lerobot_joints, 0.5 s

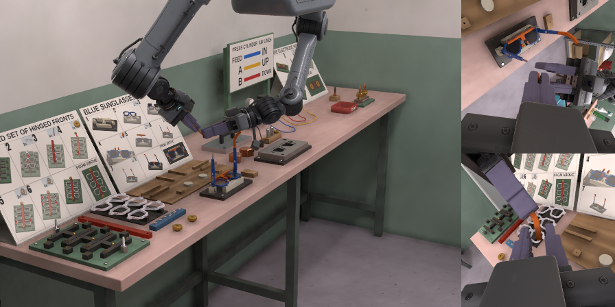R joints 24 44 -112 95 50 7 51, 296 -69 205, 62 74 -25, 72 -67 -20, 22. L joints 26 28 -60 94 -59 -13 96, 318 -35 231, -17 -68 -71, -39 -62 68, 3. Torso joints 711. Base. Camera -836 1622 776, 50 -81 -30, -85 -52 -1
{"right_j1.pos": 23.9, "right_j2.pos": 43.9, "right_j3.pos": -112.0, "right_j4.pos": 94.6, "right_j5.pos": 49.5, "right_j6.pos": 6.6, "right_j7.pos": 51.1, "right_grip.pos": 23, "left_j1.pos": 25.8, "left_j2.pos": 27.6, "left_j3.pos": -59.5, "left_j4.pos": 93.8, "left_j5.pos": -59.3, "left_j6.pos": -12.8, "left_j7.pos": 95.8, "left_grip.pos": 3, "t1.pos": 710.9, "forward.pos": 0.0, "left.pos": 0.0, "turn_left.pos": 0.0}

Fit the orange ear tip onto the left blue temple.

{"right_j1.pos": 22.6, "right_j2.pos": 50.9, "right_j3.pos": -113.4, "right_j4.pos": 99.4, "right_j5.pos": 51.2, "right_j6.pos": 10.4, "right_j7.pos": 49.7, "right_grip.pos": 23, "left_j1.pos": 25.8, "left_j2.pos": 27.6, "left_j3.pos": -59.5, "left_j4.pos": 93.8, "left_j5.pos": -59.3, "left_j6.pos": -12.8, "left_j7.pos": 95.8, "left_grip.pos": 1, "t1.pos": 711.0, "forward.pos": 0.1, "left.pos": 0.0, "turn_left.pos": 0.0}
